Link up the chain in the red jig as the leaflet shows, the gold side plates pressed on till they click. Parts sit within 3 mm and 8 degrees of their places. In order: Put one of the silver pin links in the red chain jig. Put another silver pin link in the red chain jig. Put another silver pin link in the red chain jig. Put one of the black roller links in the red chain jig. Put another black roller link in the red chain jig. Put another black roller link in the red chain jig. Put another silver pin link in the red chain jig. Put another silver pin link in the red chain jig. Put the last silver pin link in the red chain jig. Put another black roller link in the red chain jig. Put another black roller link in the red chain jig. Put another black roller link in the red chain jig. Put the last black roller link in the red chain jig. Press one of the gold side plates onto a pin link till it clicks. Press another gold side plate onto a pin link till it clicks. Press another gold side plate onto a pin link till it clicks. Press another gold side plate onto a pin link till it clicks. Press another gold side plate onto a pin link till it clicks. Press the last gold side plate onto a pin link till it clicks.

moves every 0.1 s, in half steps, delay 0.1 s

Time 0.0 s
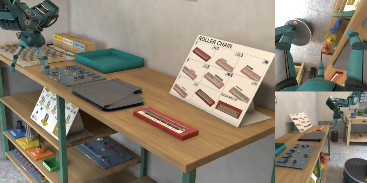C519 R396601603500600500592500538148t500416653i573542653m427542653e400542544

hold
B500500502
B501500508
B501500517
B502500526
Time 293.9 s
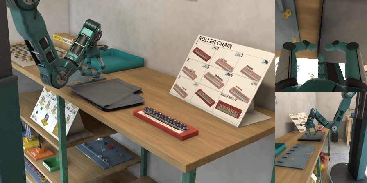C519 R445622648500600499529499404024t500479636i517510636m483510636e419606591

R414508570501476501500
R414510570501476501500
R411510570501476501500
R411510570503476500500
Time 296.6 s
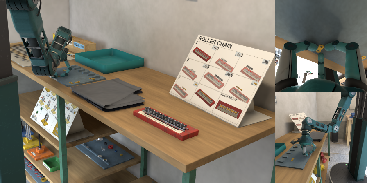C519 R400636684500600500567500426022t500482636i517510636m484510636e405600609

Rt500504500i496498500m504498500
Rt500499500i499499500m500500501
Rt500501498i498499498m502499498
Rt500501498
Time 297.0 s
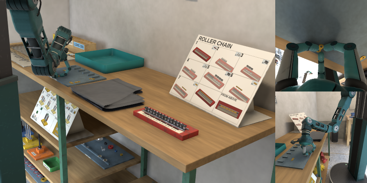C519 R400636684500600501567501426016t500484637i514508637m486508637e405600609

R500496500t500502498i497498498m503498498
R500488500t500502499i498499499
R501478499
R506474494500502500500
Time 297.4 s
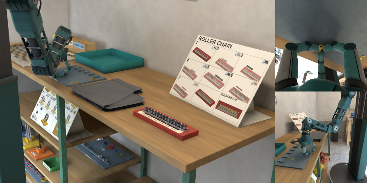C519 R400636684500600500567500426016t500484636i514508636m486508636e405600609

R519476480500510500500
R539480462500518500500
R558486442499526499500
R569488430499530499500
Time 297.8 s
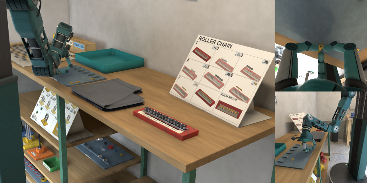C519 R404631680500600501562501421016t500483636i514508636m487508636e406601606

R573484423500530500500
R575478422499530501500
R575474422497530500500
R576476423499530499500
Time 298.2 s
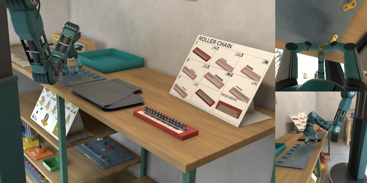C519 R419627664500600501543501410016t500483636i514508636m487508636e409606596

R576484423499530499500
R575494422497530500500
R575500422497530500500
R576502423499530499500
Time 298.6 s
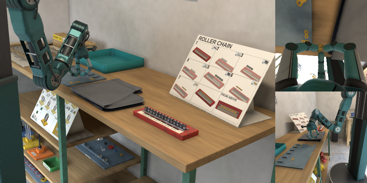C519 R435624648500600501523501403016t500483636i514508636m487508636e413608587

R576502423499528499500
R576500423499528499500t500503499i499498500m502498499
R576500423499530499500
R576500423499530499500
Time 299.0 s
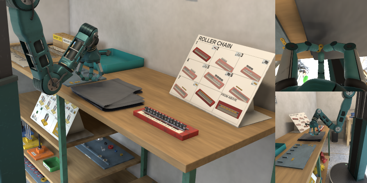C519 R451624632499600501502501400016t500483636i514508636m487508636e415609580

R575500425499530499500i499498499m502498499
R575500425499530499500i499498499m502498499
R576500423499530499500i499498499m501498499
R576500423499530499500i499498499m501498499
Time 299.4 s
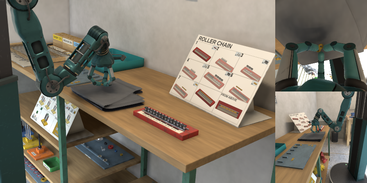C519 R466624616500600501480501402015t500484637i513508636m487508637e418609575

R576500423499530499500i499498499m501498498
R576500423499530499500i499498499m501498498
R576500423499530499500i499498499m501498499
R575500425499530499500i499498499m501498499
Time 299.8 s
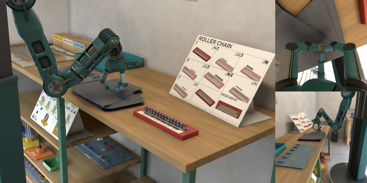C519 R482624600500600501459500409015t500484637i513508636m487508636e425608572

R573500423499528499500i499498499m501498499
R573500423499528499500i499498499m501498499
R576498423499530499500i499498499m501498499
R575500425499530499500t500503498i499498499m501498499
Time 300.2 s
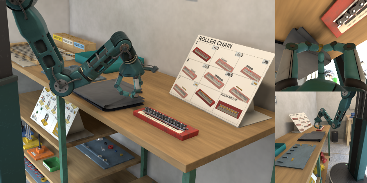C519 R498624584500600501441500419015t500484637i513508636m487508636e434605567

R565508435499528499500i499498499m501498499
R552514445499524499500i499498499m501498499
R536514462499516499500i499498499m501498499
R521508478499508499500i499498499m501498499
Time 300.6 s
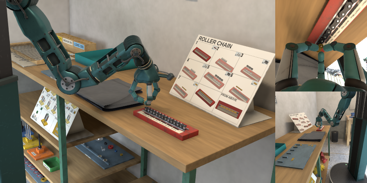C519 R512625570500600500426500433015t500484637i513508636m487508636e442601562

R508504491i499498499m501498499
Ri499498499m501498499
Ri499498499m501498499
Ri499498499m501498499
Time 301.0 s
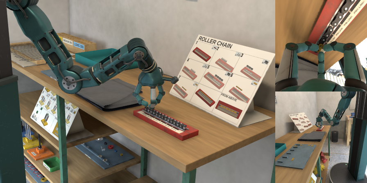C519 R514627567500600500423500436015t500484637i513508636m487508636e443600561

Ri499498499m501498499
Ri499498499m501498499
Ri499498499m501498499
Ri499498499m501498499
Ri499498499m501498499
Ri499498499m501498499
R500500500500502500500i499498499m501498499
R500504500500504500500i499498499m501498500
R500510500500506500500i499498499m501498500
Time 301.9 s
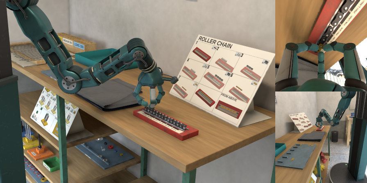C519 R514627567500600500423500436015t500484637i513508636m487508636e443600561

R500510500i499498499m501498499
R500508500i499498499m501498499
R500506500i499498499m501498499
Ri499498499m501498499
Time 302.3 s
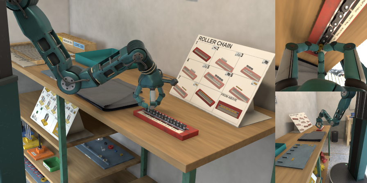C519 R514629567500600500422500438015t500484637i513508636m487508637e442600562

R499504499i499498499m501498499
Ri499498499m501498499
R500502500i499498499m501498499
Ri499498499m501498499
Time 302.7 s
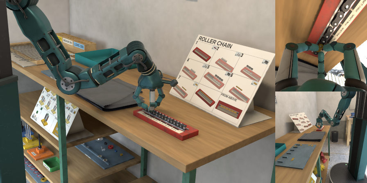C519 R514629567500600500422500438015t500484637i513508636m487508637e441601561

Ri499498499m501498499
Ri499498499m501498499
Ri499498499m501498499
Ri499498499m501498499
Ri499498499m501498499
Ri499498499m501498499
R500502500i499498499m501498499
R500504500i499498499m501498499
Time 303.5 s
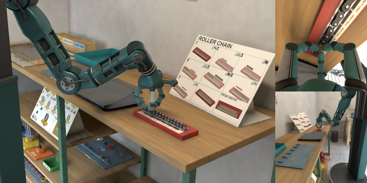C519 R514629567500600500422500438015t500484637i513508636m487508637e441601561

R500506500i499498499m501498499
R500510500t500503498i499498499m501498499
R500512500i499498499m501498499
Ri499498499m501498499
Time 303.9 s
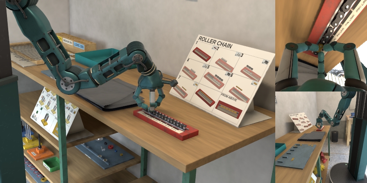C519 R514630567500600500422500438015t500483636i513508636m487508636e441601562

Ri499498499m501498499
R500506500i499498499m501498499
R500504500i499498500m501498500
R500502500i499498500m501498500
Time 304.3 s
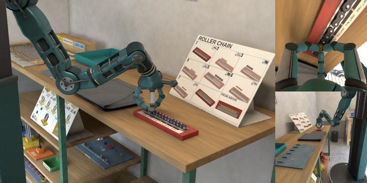C519 R514630567501600500422500438016t500483636i514508636m486508636e441601562

Ri499498499m501498499
Ri499498499m501498499
Ri499498499m501498499
Ri499498499m501498499
Rt500502499i499498499m501498499
Rt500501500i500499500m500499500
Rt500499500i501500500m499500500
Rt500498500i501501500m499501500
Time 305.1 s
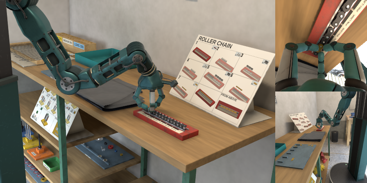C519 R514630567500600500422500438016t500483636i513508636m487508636e441601562

Rt500497500i502501500m498501500
Rt500496500i503502500m497502500
Rt500495500i505503500m494504501
Rm493504501
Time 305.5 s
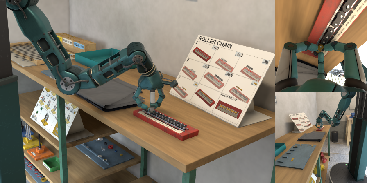C519 R514630567500600500422500438019t500481636i515509636m486508635e441601562

Rm496502500
Rm499501500
R500498500
R500490500
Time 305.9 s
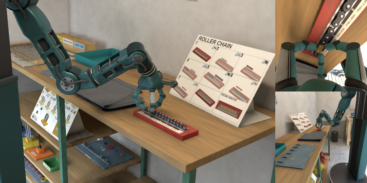C519 R514630567500600500422500438029t500477636i519511636m480512636e441601562

R500478500
R500466500
R500464500
R500476500
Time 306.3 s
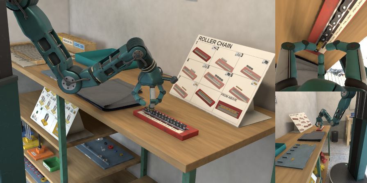C519 R514625567500600500422500438029t500477636i519511636m480511636e442600561

hold
hold
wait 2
R482494522500488500500t500502500i499499499m501499499
R460488545500474500500t500504498i495497497m505497497
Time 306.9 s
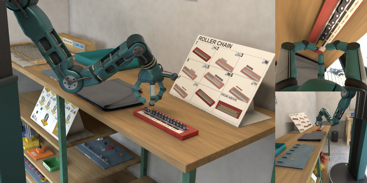C519 R514623567500600500422500438029t500477636i519511636m480511636e444599561

R439490569500464500500t500502500i498499499m502499499
R428494581501462501500t500503499i495497498m505497498
R421498588501460501500t500499502i502501502m498501502
R423500590501460501500t500499501
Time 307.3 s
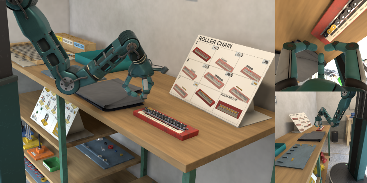C519 R503621579500600500437500422023t500480635i516509635m483510635e438602566

R424502588501460501500
R424502588501460501500
R421502588500460500500
R421502588500460500500
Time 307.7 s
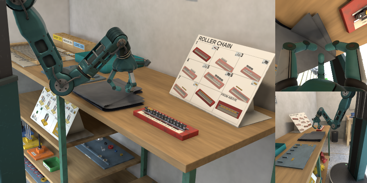C519 R487622598501600500462500407026t500479636i518510636m482511636e430606571

R421504588500460503500
R424504588501460501500
R424506588501460501500
R424506588501460501500
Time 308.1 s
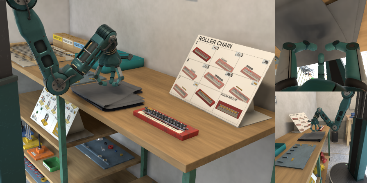C519 R471622616501600499491499400026t500479636i518510636m481511636e423607577

R421506588501460501500
R421506588501460501500
R423504590501460501500
R426502589501460501500
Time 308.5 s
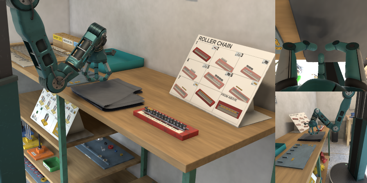C519 R454624634501600499520499402026t500479636i518510636m481511636e419607583

R424500588501460501500
R426498587501462501500
R434500578501464501500
R445502564501470501500
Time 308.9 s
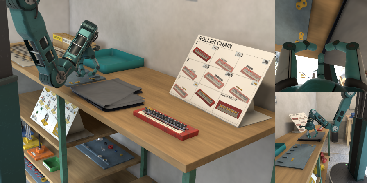C519 R438624653501600499547499412026t500479636i518510636m481511636e417605593

R461516543501480501500
R478530526501488501500
R492526512501494501500
hold
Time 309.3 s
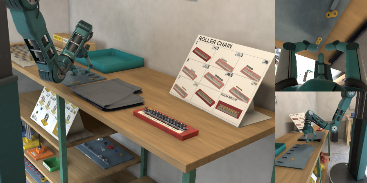C519 R429627663501600499561499421026t500479636i518510636m481511636e415604598

hold
hold
hold
hold
hold
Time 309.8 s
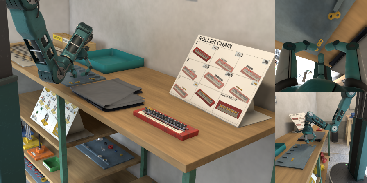C519 R429628663500600500562500421026t500479636i518510636m481511636e415604598

R500518500
R499536501
R497542500
R500534500
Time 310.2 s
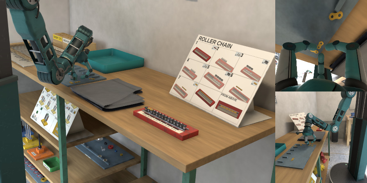C519 R429633663500600500562500421026t500479636i518510636m481511636e414604597

R500520500
R500508500
hold
hold
Rt500503500i498499500m502499500
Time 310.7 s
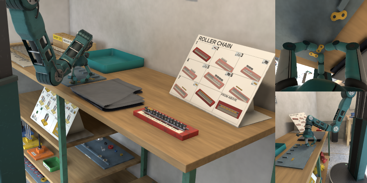C519 R429636663500600500562500421026t500479636i518510636m481511636e414605595

Rt500505500i496498500m504498500
hold
Rt500504500i496498500m504498500
Rt500503500i496498500m504498500
Rt500503500i496498500m504498500
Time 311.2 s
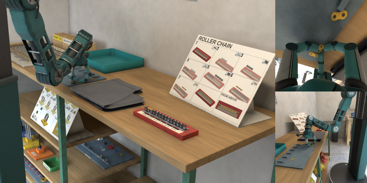C519 R429637663500600500562500421017t500484636i515508636m485509636e413605595

Rt500500499i498499499m501499499
R500502500i498499498m502499498
R500496500t500501498
R500488500
